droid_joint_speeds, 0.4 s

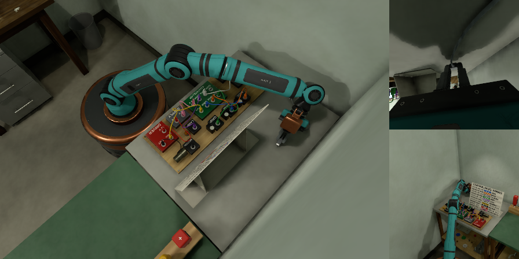R joints -41 46 54 -45 98 113, 880 511 18, 26 -71 -66, 94 34 1, 17. Camera 1059 23 1019, -39 18 -90, 55 84 -7

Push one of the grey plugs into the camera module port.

[-0.01, -0.12, 0.13, 0.01, 0.02, -0.01, 1.00]
